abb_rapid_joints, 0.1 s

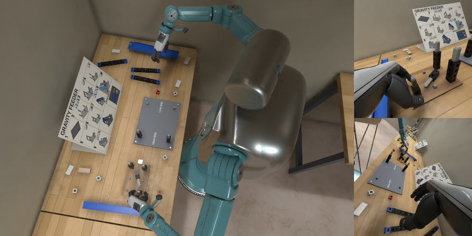R joints 55 53 -56 83 100 -68 -61, 482 -277 220, 0 0 -100, 22 98 0, 60, tips 15 9 125, 21 84 126, 4 84 125. L joints -24 65 -20 94 -35 3 131, 316 395 44, 11 -49 -87, -98 -22 0, 24, tips 15 -20 124, 15 -74 125, 6 -44 74. Torso joints 404. Base. Camera 170 419 1282, 9 -35 -93, -93 -37 5
T_ROB_R: MoveAbsJ [54.8,53.3,-55.7,83.3,99.7,-68.2,-60.6], vmax, fine, tool0;
T_ROB_R: g_MoveTo 59.9;
T_ROB_R: Set_thumb [15.2,9.4,124.6];
T_ROB_R: Set_index [21.0,84.3,125.6];
T_ROB_R: Set_middle [4.3,84.4,125.2];
T_ROB_L: MoveAbsJ [-24.5,65.2,-20.3,93.6,-35.3,3.3,130.7], vmax, fine, tool0;
T_ROB_L: g_MoveTo 24.3;
T_ROB_L: Set_thumb [15.1,-19.6,124.5];
T_ROB_L: Set_index [15.4,-73.9,125.3];
T_ROB_L: Set_middle [6.0,-43.9,73.9];
Set_torso [403.7];
Set_base [0.0,0.0,0.0];

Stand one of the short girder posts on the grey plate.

T_ROB_R: g_MoveTo 59.7;
T_ROB_R: Set_thumb [15.4,9.2,124.2];
T_ROB_R: Set_index [20.9,85.0,125.6];
T_ROB_R: Set_middle [4.2,84.2,125.0];
T_ROB_L: MoveAbsJ [-24.8,64.6,-19.3,92.9,-35.3,4.4,130.4], vmax, fine, tool0;
T_ROB_L: g_MoveTo 20.4;
T_ROB_L: Set_thumb [15.0,-22.1,124.0];
T_ROB_L: Set_index [15.4,-70.7,125.2];
T_ROB_L: Set_middle [6.8,-43.9,74.0];
